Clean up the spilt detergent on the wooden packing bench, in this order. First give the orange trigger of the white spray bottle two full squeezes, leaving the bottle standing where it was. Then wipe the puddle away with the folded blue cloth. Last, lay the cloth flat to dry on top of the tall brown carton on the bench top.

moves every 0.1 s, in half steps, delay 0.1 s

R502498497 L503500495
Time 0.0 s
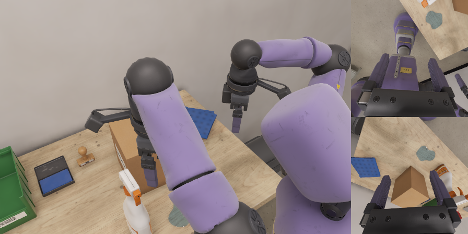C542 R531627385500600500476500403068e585593395 L485605333500600500524500597068e509585290

R501500498502500501500
R495500502504500505500
R484502507508500509500
R474504513513500514500
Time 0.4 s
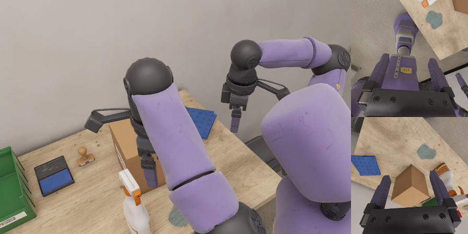C542 R530627386498600502476501403068e585593395 L485605333500600500524500597068e509585290

R462504518518500521500
R450500523524496530500
R439494527529492535500e486504508
R428486526532490541500e484508512
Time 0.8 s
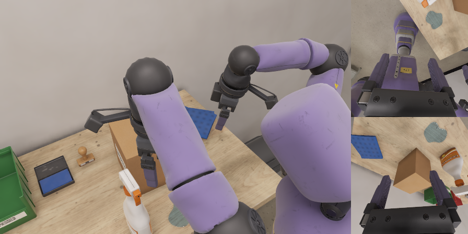C542 R522628390483597515476511403068e584592395 L485605333500600500524500597068e509585290

R418476523535484547500e485506510
R412464514538476554500e485506510
R409452499539468557500e484508512
R411440482541460558500
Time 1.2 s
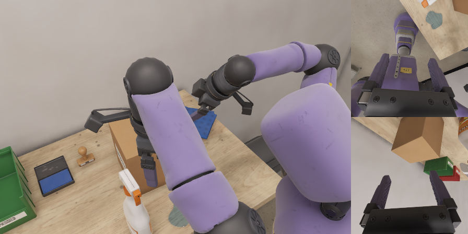C542 R501622396444575536483531407068e580593397 L485605333500600500524500597068e509584290

R417432467546452556500
R430432453551448552500
R444438445557446546500
R455446445564448541500
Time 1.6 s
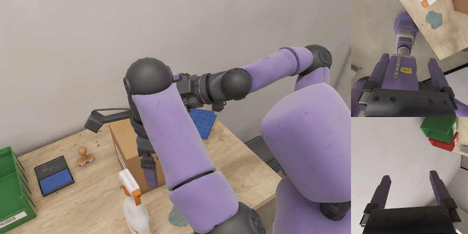C542 R483608389410534528497560420068e577595399 L485605333500600500524500597068e509584290

R466458451573452534500
R474470456580458529500e481516512
R483484461585466528500e482514511
R489498462589470525500e481520512
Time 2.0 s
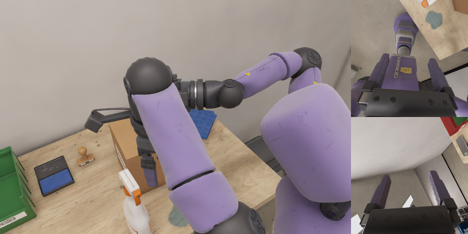C542 R475601380400505508501591458068e573598402 L485605333500600500524500597068e509584290

R492508461590474523500e481520512
R497520461589476521500e482518511
R501532462588476520500e485518510
R505540464584478518500e485520510
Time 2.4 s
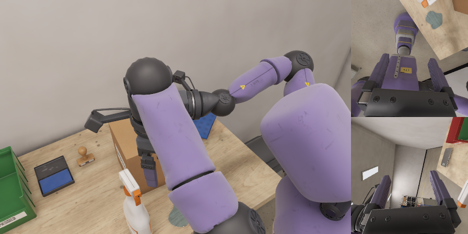C542 R473604371402491481485593532068e570601404 L485605333500600500524500597068e509584290

R507546467580478517500e487520511
R510550471574480516500
R509552475570482514500
R510550478565482511500
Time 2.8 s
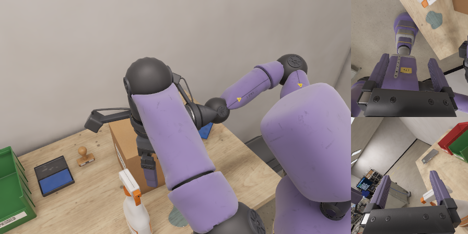C542 R474615365408496462467557575068e568604406 L485605333500600500524500597068e509584290

R512548484559484510500e493514505
R512544486550486510500e494510503
R511538488541488509500
R509532492535490508500
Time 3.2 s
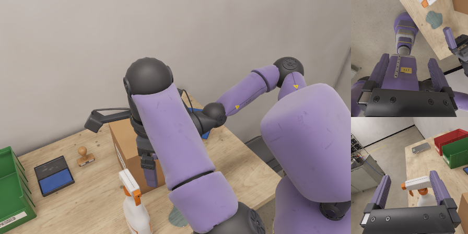C542 R475626362412508452454518587068e567607407 L485605333500600500524500597068e509584290

R508524493527494506500
R507516495517496503500
R506508494509496500500
hold
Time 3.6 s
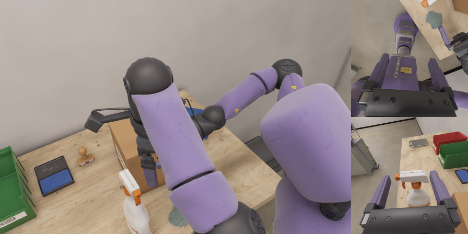C542 R476631362414513450450501586068e566609407 L485605333500600500524500597068e509584290

hold
hold
hold
R504498493
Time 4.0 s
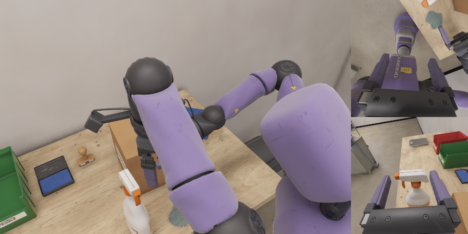C542 R476631362415514450449500586068e566610408 L485605333500600500524500597068e509584290

R508496491
R508496491
hold
hold
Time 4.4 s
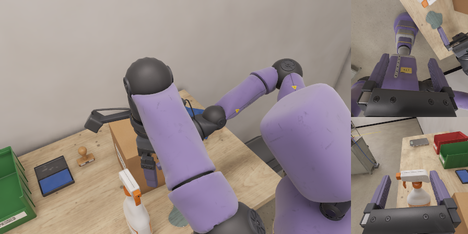C542 R476631361415514450449500586068e566609407 L485605333500600500524500597068e509584290

hold
R505504496 L504506498
R503518495e496520500 L502520497e497522505
R503534495e496542502 L503534495e494540506
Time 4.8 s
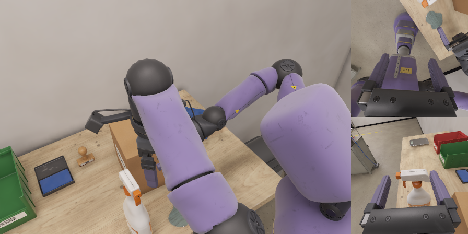C542 R477631361415514450449501586068e566609407 L485605333500600500524500597068e509585290

R503544495e497556505 L503546495e493548501
R503550495e496560507 L502554497e487548495
R503548495e494556506 L502550497e489546496
R505540496e498548503 L503540495e494542503
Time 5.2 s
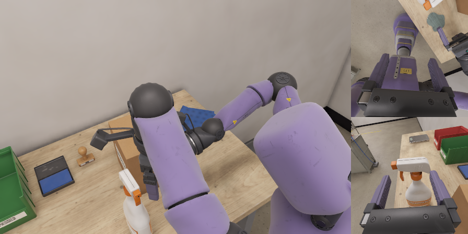C542 R476643361415514450449501586068e566619408 L484617333500600500524500597068e507594288

R505536496e499546502 L505538496e495542504
R505538496e498548503 L505540496e492544502
R505536496e498546503 L503538495e493544505
R505530496e499544502 L503534495e495544509
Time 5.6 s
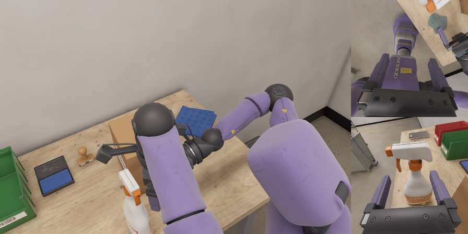C542 R476652361415514450449501586068e566629409 L485626333500600500524500597068e506603287

R505520496e502538501 L505524496e499538513
Re502522501 Le500520512
R507500495e499508502
Re496508502 L505500496
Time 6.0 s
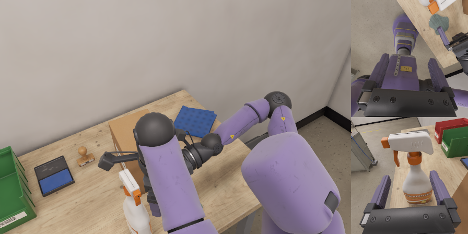C542 R476656361415514450449501586068e566636409 L485630333500600500524500597068e506609288

hold
hold
R488502489502502501500
R472504477
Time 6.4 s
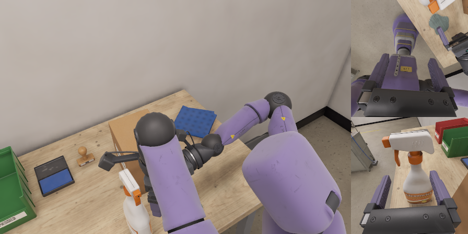C542 R476656361415514450450500586068e566637409 L485630333500600500524500597068e506609288

R467506470
R466506471
R469504473
R472504477
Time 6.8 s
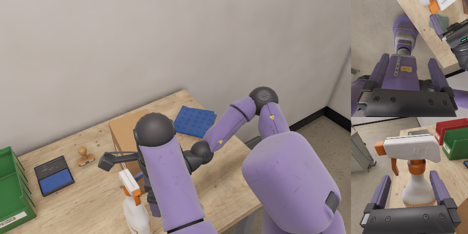C542 R468657356414514450450500587068e555629406 L485630333500600500524500597068e506609288

R473502478
R475502479
R476502482
R478500485500500500490
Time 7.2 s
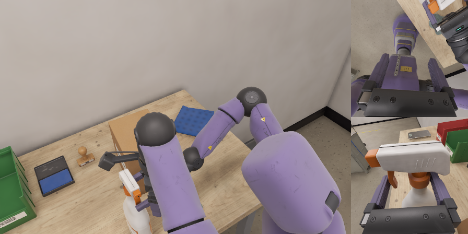C542 R461658351414514450450500587068e545626402 L485630333500600500524500597068e506609288

R487500495
R494498503
R498498503
R502498501502502501497
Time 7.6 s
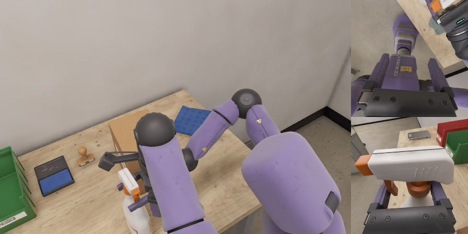C542 R458659351414514450450500586060e542626401 L485630333500600500524500597068e506609288

hold
R502498497500500500490
hold
hold
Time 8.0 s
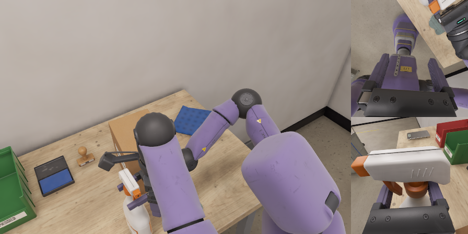C542 R458659352414514451450500587053e542626400 L485630333500600500524500597068e506609288

R505498491
R507498488500500500515
hold
hold
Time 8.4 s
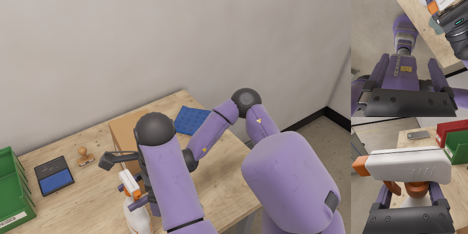C542 R458658351414514451450499587064e541625400 L485630333500600500524500597068e506609288

hold
R502500497500500500490
R500498500
R500498504
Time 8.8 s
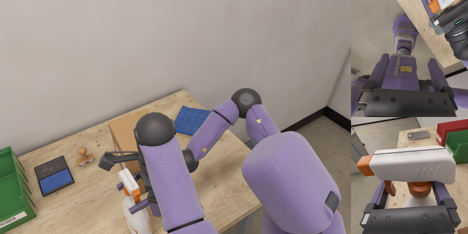C542 R458659351414514451450500587062e541625400 L485630333500600500524500597068e506609288

hold
hold
hold
R501498498500500500490
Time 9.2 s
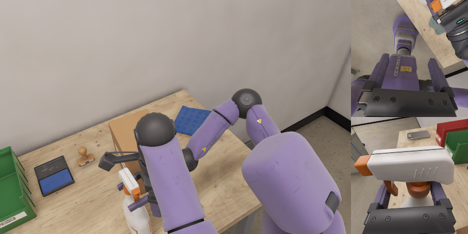C542 R458659351414514451450500587060e542626400 L485630333500600500524500597068e506609288

hold
R502498497502500501493
hold
R504498493
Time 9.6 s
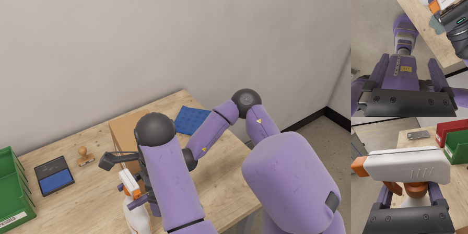C542 R458659351414514451450499587053e542626400 L485630333500600500524500597068e506609288

R508498491500500500514
R509500489500500500515
hold
hold
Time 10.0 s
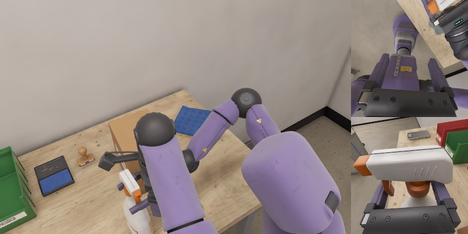C542 R458659350414514451450499587068e541625400 L485630333500600500524500597068e506609288

R501498498
R501502498
R504512498
R504520498
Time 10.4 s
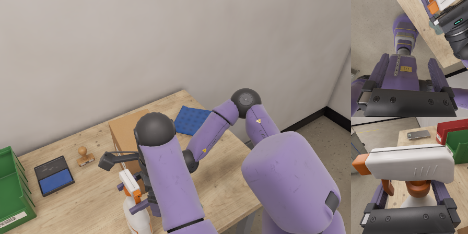C542 R458660351414514451450499587068e541626400 L485630333500600500524500597068e506609288

R502522501
R499516506
R499508511
R507500516
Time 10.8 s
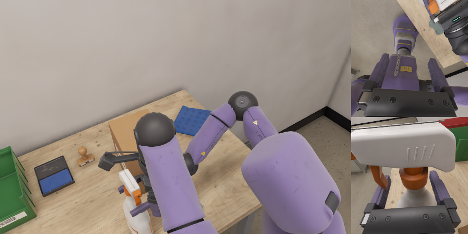C542 R458664352414514451450499587068e540629401 L485630333500600500524500597068e506609288

R528496520
R544492520
R552484518
R555476517
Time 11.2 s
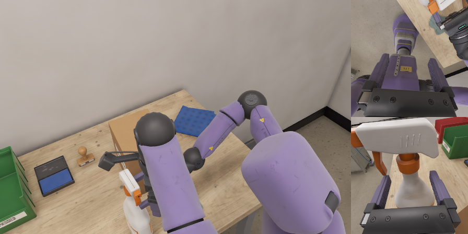C542 R464663357414514451450499587068e547632405 L485630333500600500524500597068e506609288

R555470513
R547470506
R536474502
R523482499
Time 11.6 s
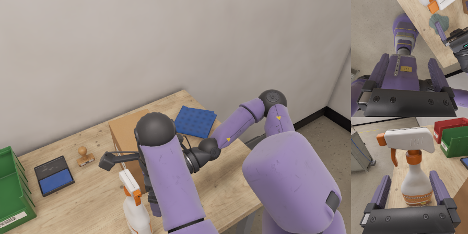C542 R474658360414514451450499587068e562634408 L485630333500600500524500597068e506609288

R513492498
hold
hold
hold
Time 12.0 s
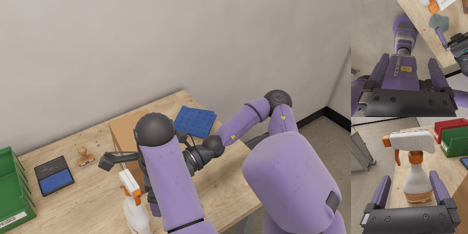C542 R477656360414514451450499587068e566634408 L485630333500600500524500597068e506609288

hold
R503496499
R503496502
R504498500
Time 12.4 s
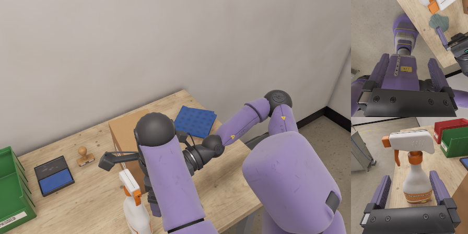C542 R477656361414514451450499587068e566634408 L485630333500600500524500597068e506609288

hold
hold
R513490526499508493500
R520482557499516486500
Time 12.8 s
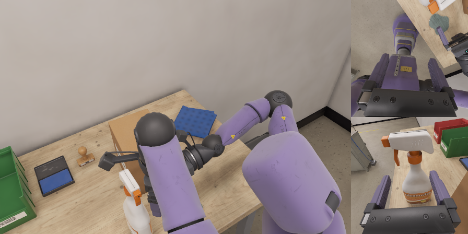C542 R477656361414514451450499587068e566635408 L485630333500600500524500597068e506609288

R528476580500524479500
R533476597500528475500
R534480607499532474500
R534484615499534474500
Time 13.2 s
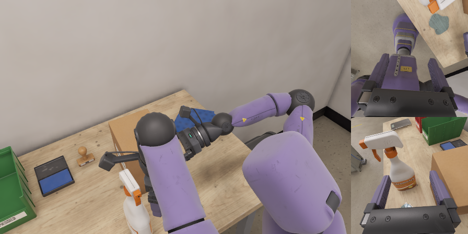C542 R483651381410529467468508595068e580632405 L485630333500600500524500597068e506609288

R536492619499536474500
R537502617500538475500
R539510618500538475500
R540518617500538475500
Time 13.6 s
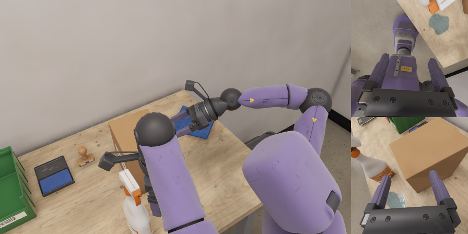C542 R490650404411544488493512599068e588627399 L485630333500600500524500597068e506609288

R539528614501540478500
R537536610502540480500
R533542608503538483500
R531550607503538483500
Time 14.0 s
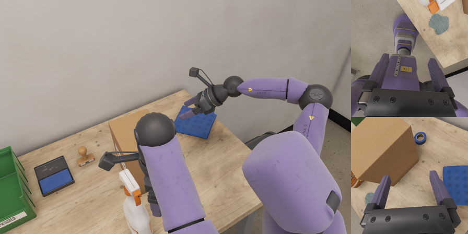C542 R499658433421559515527511596068e586623398 L485630333500600500524500597068e506609288

R531556607504536484500
R532558606505536487500
R531562600504536489500
R527566594504532489500
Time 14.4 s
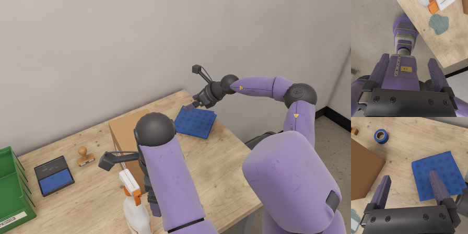C542 R505671457434567535552506585068e578625402 L485630333500600500524500597068e506609288

R517570579504528489500
R510574563505522491500
R504576541503514495500
R497576521
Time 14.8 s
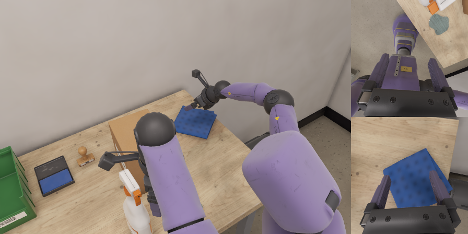C542 R508687474447571547566500575068e567634408 L485630333500600500524500597068e506609288

R495562509
R498544503502502501500
R501522498
R503506495
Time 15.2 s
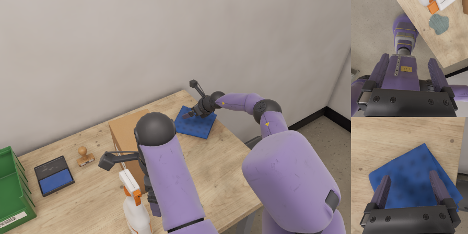C542 R506700477448571548568500573068e562645411 L485630333500600500524500597068e506609287

hold
hold
hold
hold
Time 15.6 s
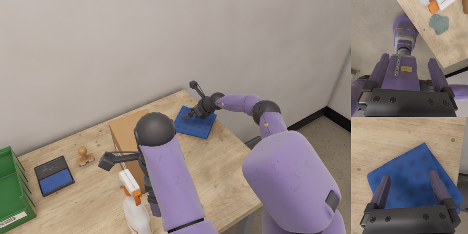C542 R506701477448570548568500573068e561646411 L485630333500600500524500597068e506609288

R508502491
R509508489
R509508489
R509508489
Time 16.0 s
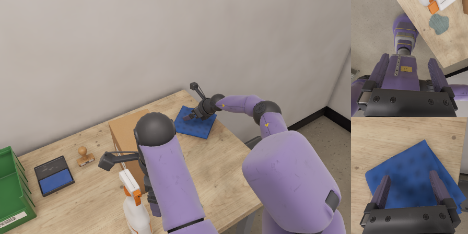C542 R506702477448571548568500573068e562647411 L485630333500600500524500597068e506609288

hold
R505498491
R505496491
hold
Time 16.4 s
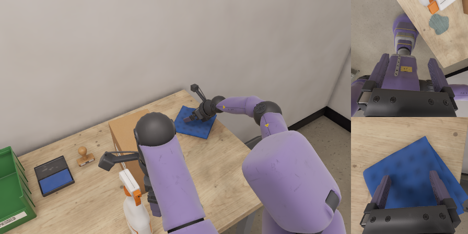C542 R507704476448570548568500573068e562647411 L485630333500600500524500597068e506609288

hold
hold
hold
R504496493
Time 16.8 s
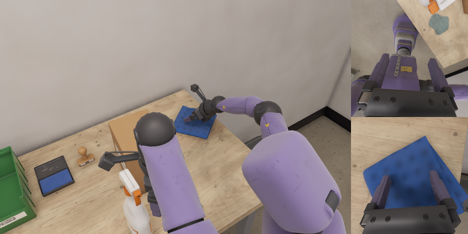C542 R507704476448571548568500573068e562647411 L485630333500600500524500597068e506609288

R504498493
R504500493
R504502493
R510502487
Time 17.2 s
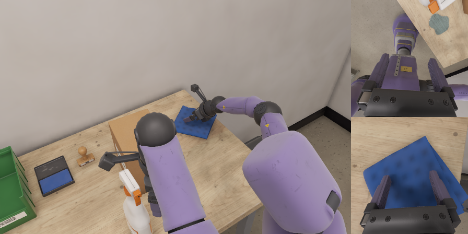C542 R507704476448570549568500573068e562647411 L485630333500600500524500597068e506609288

R516502475
R523502467
R526502466
R527502465
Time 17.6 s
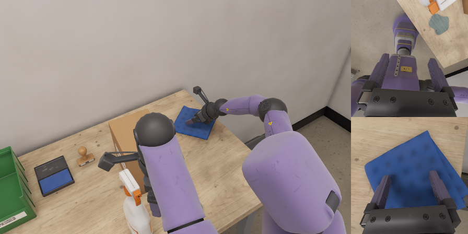C542 R510704472448570549568500573068e565644411 L485630333500600500524500597068e506609288

R527502465
R526502466
R525502468
R525502468
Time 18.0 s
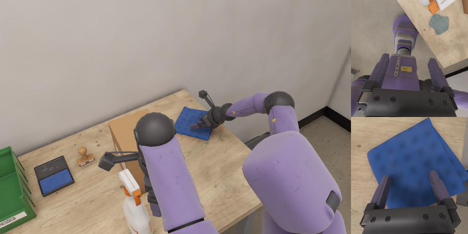C542 R514704466447570549568500573068e568636409 L485630333500600500524500597068e506609288

R525502468
R523502467
R523504467
R524504465
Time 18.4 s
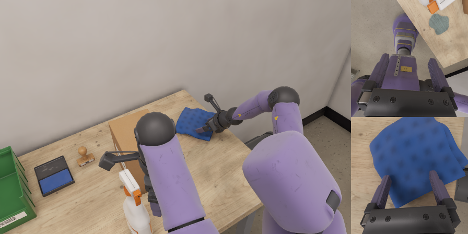C542 R519704460448570549568500573067e569630406 L485630333500600500524500597068e506609288

R522504464
R522504469
R522504473
R518504476
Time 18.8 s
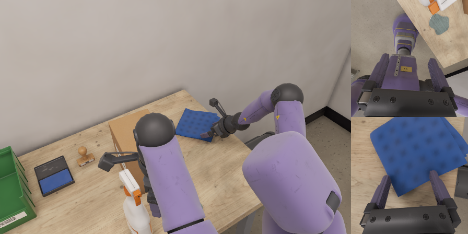C542 R523704453448570549568499573068e570626404 L485630333500600500524500597068e506609288

hold
hold
hold
R495468502
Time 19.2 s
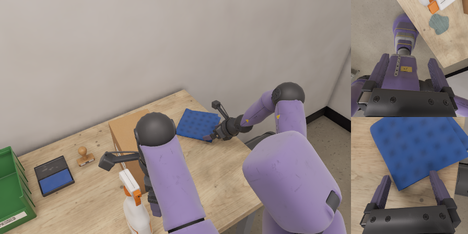C542 R525705451448570548568500573068e570625403 L485630333500600500524500597068e506609288

R481442510
R448450523
R414470539501500503489
R396482547502500504500
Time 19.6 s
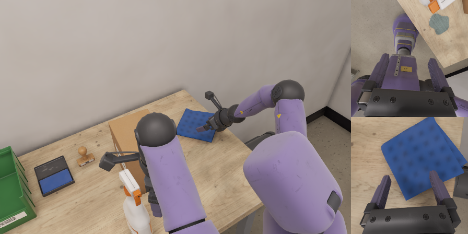C542 R516695455448570548568500573068e569621402 L485630333500600500524500597068e506609288

R390486548502500504472
R401498545
R419510542502500504500
R446518534
